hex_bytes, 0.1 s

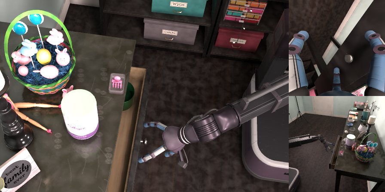R 84 1270 578, -64 76 9, -76 -64 11, 140, tips 0 -78 147, 67 38 147, -68 38 147. Camera 1286, 4 85 53, 100 -4 0

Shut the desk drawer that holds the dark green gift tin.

8018A588C80080080003E800800800800800800800800800
